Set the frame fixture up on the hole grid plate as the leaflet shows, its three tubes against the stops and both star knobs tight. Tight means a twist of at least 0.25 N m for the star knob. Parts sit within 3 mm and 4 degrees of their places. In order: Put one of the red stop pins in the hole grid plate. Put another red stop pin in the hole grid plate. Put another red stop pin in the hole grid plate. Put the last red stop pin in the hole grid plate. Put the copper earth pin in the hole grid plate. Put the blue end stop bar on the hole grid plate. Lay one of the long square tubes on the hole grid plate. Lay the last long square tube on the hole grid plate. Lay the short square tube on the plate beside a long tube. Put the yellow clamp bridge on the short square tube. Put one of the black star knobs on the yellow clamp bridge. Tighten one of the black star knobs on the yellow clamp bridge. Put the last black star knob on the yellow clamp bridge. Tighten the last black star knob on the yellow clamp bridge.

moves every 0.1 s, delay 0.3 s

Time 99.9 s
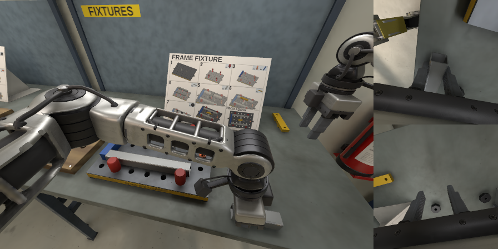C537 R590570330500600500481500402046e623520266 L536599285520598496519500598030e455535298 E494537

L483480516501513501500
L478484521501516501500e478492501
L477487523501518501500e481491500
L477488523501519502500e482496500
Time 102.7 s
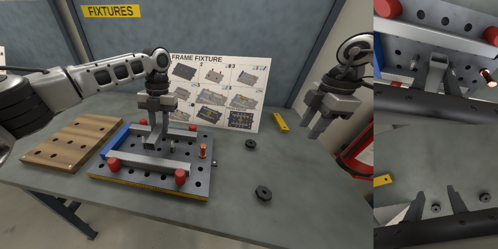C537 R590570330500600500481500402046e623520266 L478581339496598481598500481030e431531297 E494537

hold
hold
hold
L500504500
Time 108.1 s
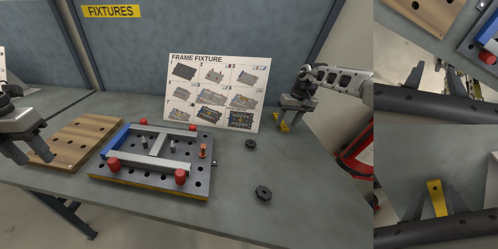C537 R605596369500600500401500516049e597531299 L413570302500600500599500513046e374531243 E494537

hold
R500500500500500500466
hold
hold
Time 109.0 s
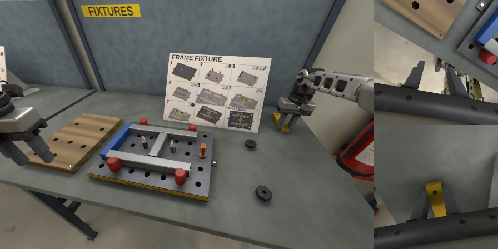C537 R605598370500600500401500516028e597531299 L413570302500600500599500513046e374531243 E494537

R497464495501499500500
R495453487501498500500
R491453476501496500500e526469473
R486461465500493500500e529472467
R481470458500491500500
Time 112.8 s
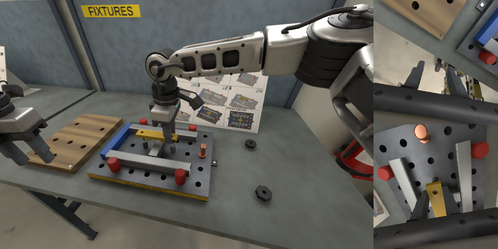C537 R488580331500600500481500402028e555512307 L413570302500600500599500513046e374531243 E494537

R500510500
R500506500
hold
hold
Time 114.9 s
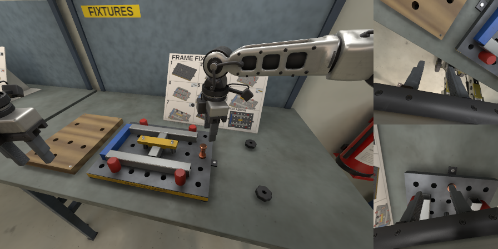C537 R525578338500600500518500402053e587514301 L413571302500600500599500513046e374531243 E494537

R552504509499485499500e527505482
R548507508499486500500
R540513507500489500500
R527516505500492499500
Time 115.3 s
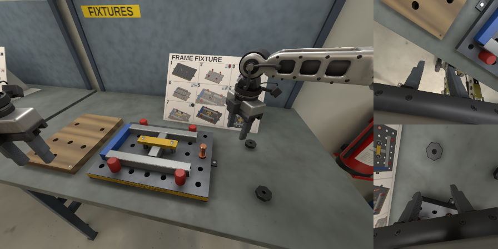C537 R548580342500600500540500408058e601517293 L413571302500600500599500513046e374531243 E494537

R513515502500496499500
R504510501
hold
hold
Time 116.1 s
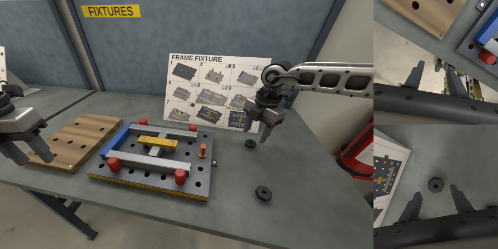C537 R561587344500600500551500414058e607522290 L413570302500600500599500513046e374531243 E494537

R500525500
R500521500
R500513500
R500506500
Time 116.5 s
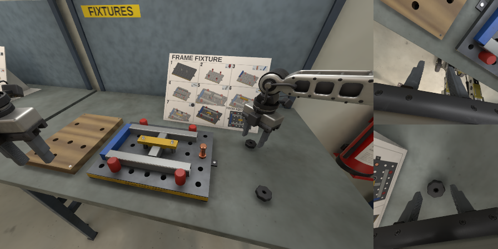C537 R560595344500600500550500413058e606525291 L413570302500600500599500513046e374531243 E494537

hold
hold
R500500500500501500466
hold
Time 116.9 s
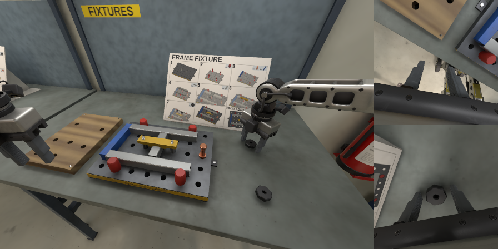C537 R560599344500600500550500413058e606527291 L413570302500600500599500513046e374531243 E494537

hold
hold
hold
hold
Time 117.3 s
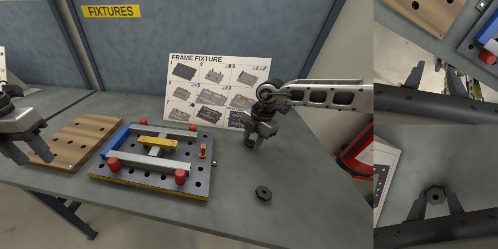C537 R560599344500600500549500413037e606527291 L413570302500600500599500513046e374531243 E494537

R499492500
R497483500500499500500
R485475499500495500500e495488502
R471472498500490500500e487484508
R459477497500486500500e479486514
R452485496500484500500
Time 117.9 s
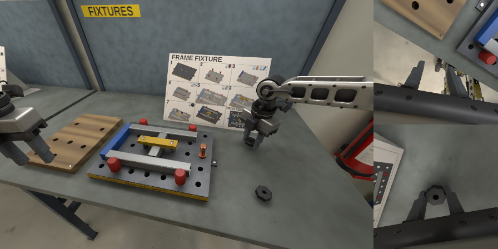C537 R559594344500600500550500414037e605524291 L413570302500600500599500513046e374531243 E494537

R448490496500484500500
R448490496500483500500
R448490496500483501500
R448490496500483501500
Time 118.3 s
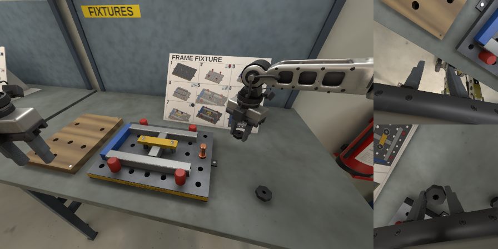C537 R541585342500600500568500426037e594519299 L413570302500600500599500513046e374531243 E494537

R448490496500483500500e460493513
R448490496500483500500e457493511
R448489496500484500500
R449490496500484501500
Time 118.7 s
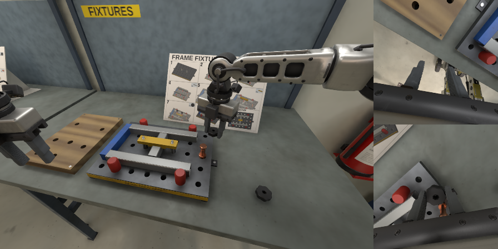C537 R518581340500600500584500446037e577517305 L413570302500600500599500513046e374531243 E494537

R449490496500483501500
R449490496500483500500
R448490496501483500500
R449492496501484500500
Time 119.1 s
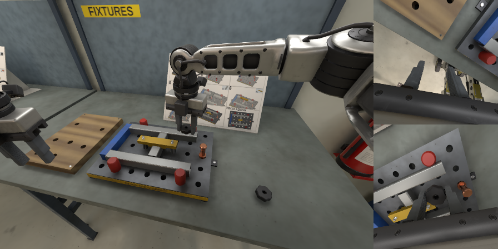C537 R495576338500600500595500469037e558517308 L413570302500600500599500513046e374531243 E494537

R455498496500486501500
R464506497500488501500
R479511499501493500500 L500500500
R492511500501497500500
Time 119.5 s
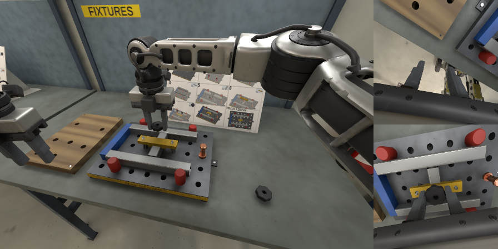C537 R473573336500600500600499494037e536518305 L413570302500600500599500513046e374531243 E494537

R498507501
hold
R500500500
hold
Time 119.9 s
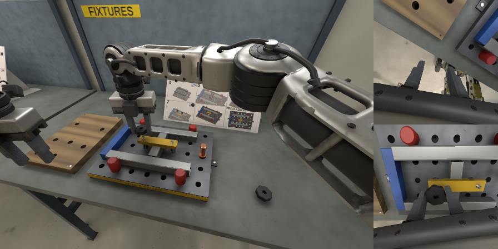C537 R465577336500600500600500504037e529521304 L413570302500600500599500513046e374531243 E494537

hold
R500502500
R500505500
R500507500
R500506500
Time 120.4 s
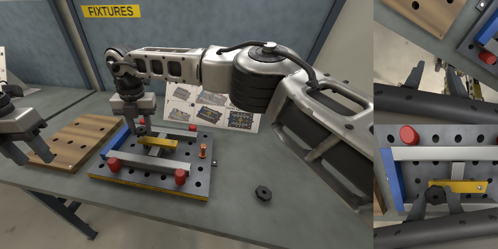C537 R465577336500600500600500503037e529522304 L413570302500600500599500513046e374531243 E494537

R500504500
R500503500
hold
hold
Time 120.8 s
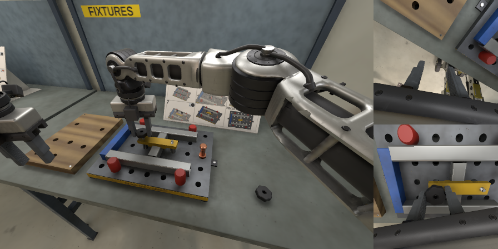C537 R465580336500600500600500503037e529523304 L413570302500600500599500513046e374531243 E494537

hold
hold
R500500499500523500500
R500500499500545500500
R500500499500553501500
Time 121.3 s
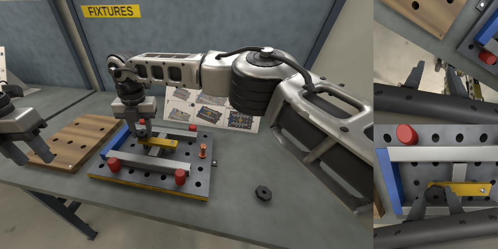C537 R465580336500600500600500503037e529523304 L413570302500600500599500513046e374531243 E494537

R500500499500554501500e499492499
R499500499500554500500
R499500500500554500500
R499500500500554500500
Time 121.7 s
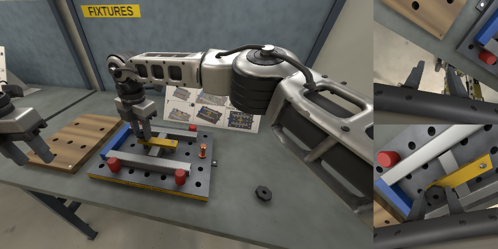C537 R465580336500600500576500435037e529521304 L413570302500600500599500513046e374531243 E494537

R499500500500554500500
R499500500500554500500
R499500500500554500500
R499500500500554500500
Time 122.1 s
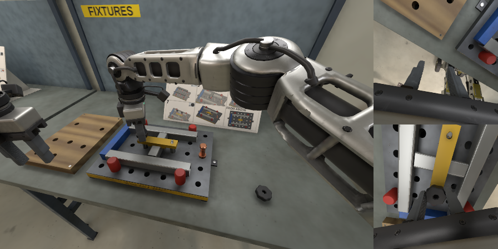C537 R465580336500600500505500400037e529519303 L413570302500600500599500513046e374531243 E494537

R499500500500555500500
R499500500500555500500
R499500500500554500500
R499500500500554500500
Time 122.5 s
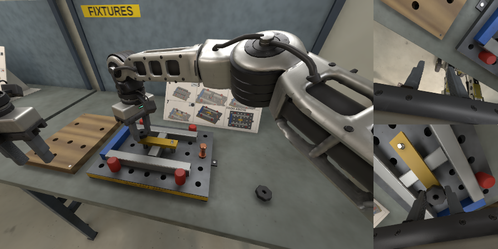C537 R465580336500600500430500429037e528518303 L413570302500600500599500513046e374531243 E494537

R500500500500554500500
R500500500500554500500e496492497
R500500500500554500500
R500500500500554500500
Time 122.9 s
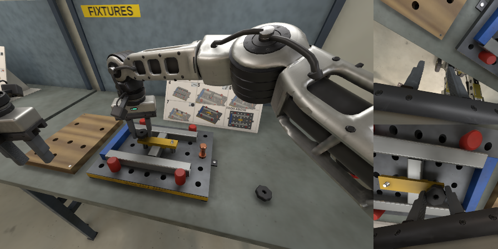C537 R465580336500600500400500502037e528516302 L413570302500600500599500513046e374531243 E494537

R500500500500554500500
R500500500500554500500e498500500
R500500500500554500500
R500500500500554500500
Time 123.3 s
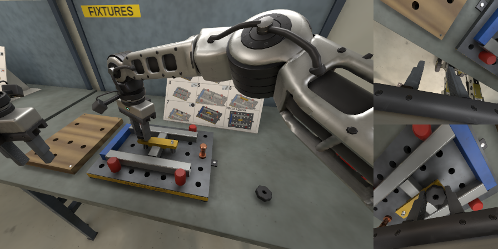C537 R465580336500600500433499574037e527513300 L413570302500600500599500513046e374531243 E494537

R500500500500550500500
R500500500500532500500
hold
hold
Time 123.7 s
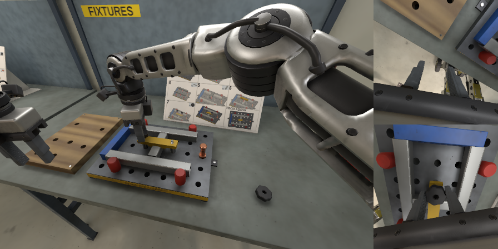C537 R465580336500600500506500600037e526512300 L413570302500600500599500513046e374531243 E494537

hold
R500500500500500500510
hold
hold
hold
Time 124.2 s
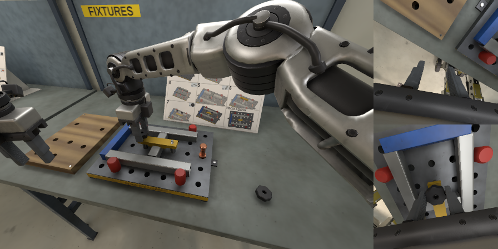C537 R465580336500600500516500599037e525511299 L413570302500600500599500513046e374531243 E494537

R500500500500488500500
R500500500500467500500
R500500500500452500500
R500500500500448500500
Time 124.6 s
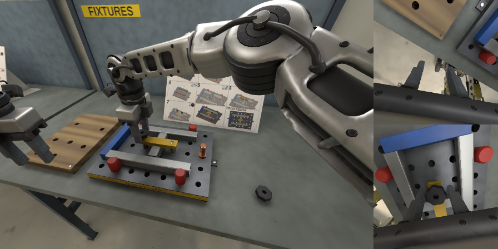C537 R465580336500600500514500599047e526512299 L413570302500600500599500513046e374531243 E494537

R500500500500447500500
R500500500500447500500
R500500500500447500500
R500500500500447500500
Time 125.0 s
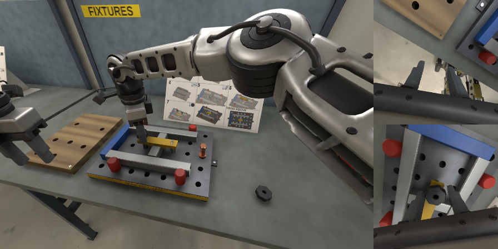C537 R465580336500600500447500585047e527514301 L413570302500600500599500513046e374531243 E494537

R500500500500447500500
R500500500500447500500
R500500500500447500500
R500500500500447500500
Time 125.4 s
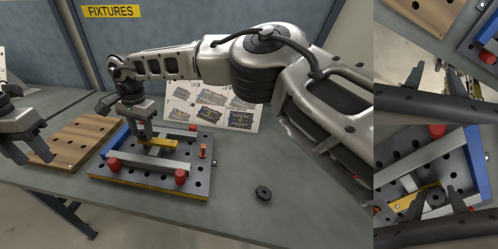C537 R465580336500600500402500520047e528517302 L413570302500600500599500513046e374531243 E494537

R500500500500447500500
R500500500500447500500
R500500500500447500500
R500500500500447500500e500500500
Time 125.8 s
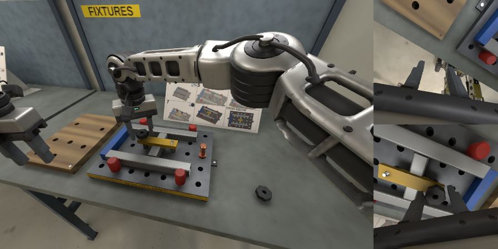C537 R465580336500600500417500443047e529519303 L413570302500600500599500513046e374531243 E494537

R500500500500447501500
R499500500500447501500
R500500500500447500500
R500500500500447500500
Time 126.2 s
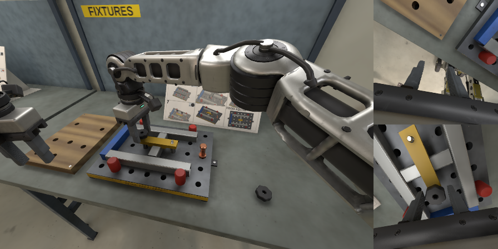C537 R465580336500600500483500401047e529520304 L413570302500600500599500513046e374531243 E494537

R500500500500447500500
R500500500500448500500
R500500500500448500500
R500500500500447500500
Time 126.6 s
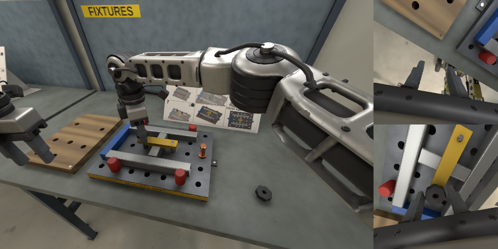C537 R464580336500600500559500420047e529522304 L413570302500600500599500513046e374531243 E494537

R500500500500447500500
R500500500500447500500
R500500500500447500500
R500500500500447500500
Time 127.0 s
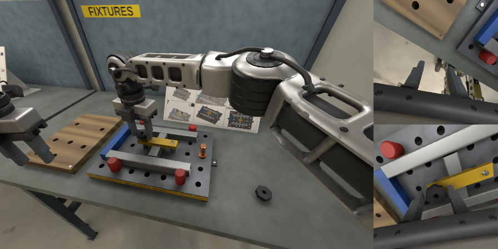C537 R464580336500600500599500486047e530524304 L413570302500600500599500513046e374531243 E494537

R500500500500459500500
R500500500500480500500
hold
hold
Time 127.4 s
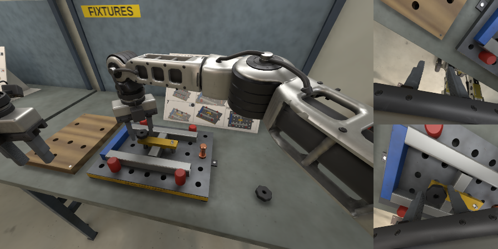C537 R464580336500600500580500560047e530525305 L413570302500600500599500513046e374531243 E494537

R500500500500500500477
hold
hold
hold
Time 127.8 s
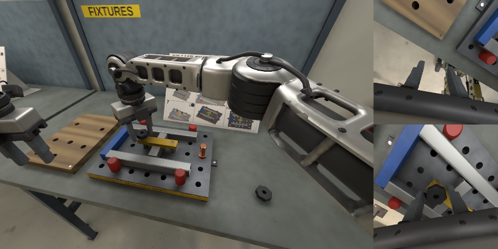C537 R465580336500600500574500568047e530525305 L413570302500600500599500513046e374531243 E494537

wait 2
R499500500500523500500
R499500500500545500500
R499500500500552500500
R499500500500553500500e499493498
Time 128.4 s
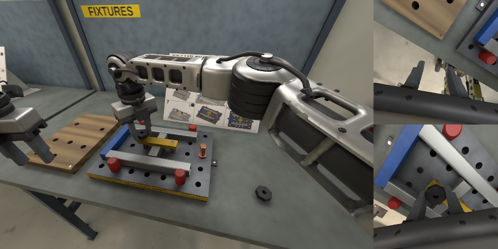C537 R465580336500600500576500565036e530525305 L413570302500600500599500513046e374531243 E494537

R499500500500553500500
R499500500500553500500
R499500501500553500500
R499500501500553500500
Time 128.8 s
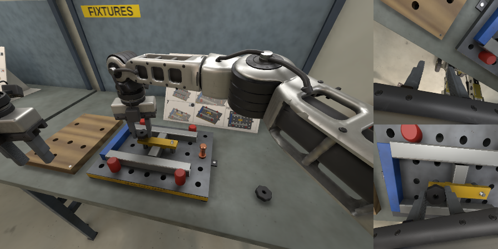C537 R465580336500600500600500492036e529523304 L413570302500600500599500513046e374531243 E494537

R499500501500553500500
R499500501500553500500
R500500501500553500500
R500500501500553500500
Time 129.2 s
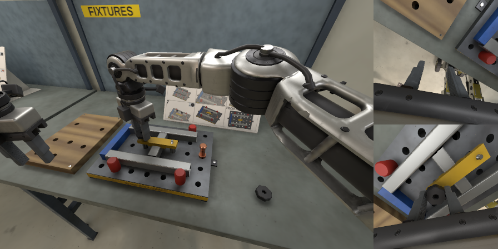C537 R465580336500600500563500423036e529522304 L413570302500600500599500513046e374531243 E494537

R500500501500553500500
R500500501500553500500
R500500501500554500500
R500500501500554500500
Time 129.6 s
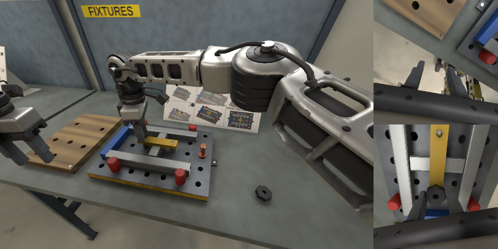C537 R465580336500600500479500402036e529520304 L413570302500600500599500513046e374531243 E494537

R500500500500553500500
R500500500500553500500
R500500500500553500500e498492497
R500500500500553500500
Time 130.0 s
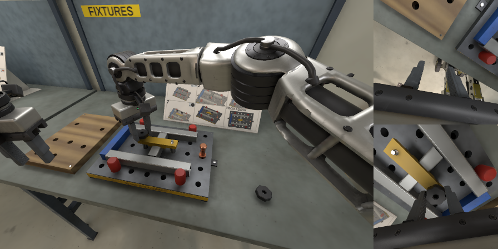C537 R465580336500600500420500439036e529519303 L413570302500600500599500513046e374531243 E494537

R500500500500553500500
R500500500500553500500
R500500500500553500500
R500500499500553500500
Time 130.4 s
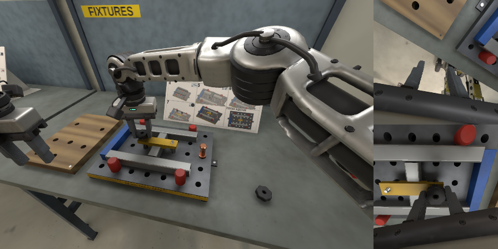C537 R465581336500600500401500515036e528516302 L413570302500600500599500513046e374531243 E494537

R500500499500553500500
R500500499500553500500
R500500499500553500500
R500500499500549500500
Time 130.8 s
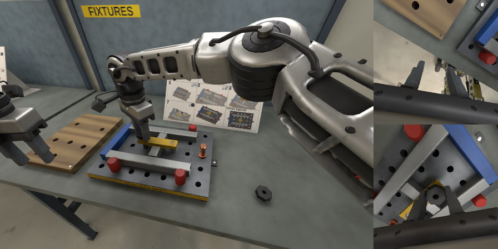C537 R465581336500600500450500587036e527514301 L413570302500600500599500513046e374531243 E494537

R500500499500530500500
R500500499500511500500
hold
hold
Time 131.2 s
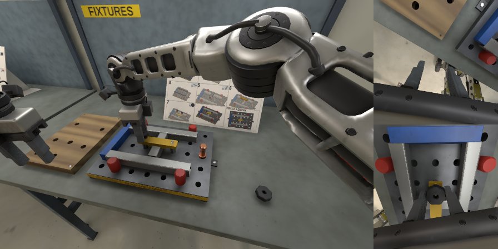C537 R465581336500600500511500599036e526512300 L413570302500600500599500513046e374531243 E494537

R500500499500499500511
hold
hold
R500500501
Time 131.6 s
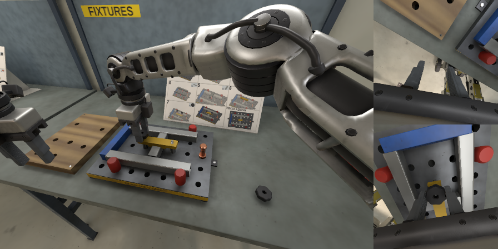C537 R465581336500600500516500599037e526512300 L413570302500600500599500513046e374531243 E494537

R500500501500496500500
R500500500500477500500
R500500500500457500500
R500500500500447500500
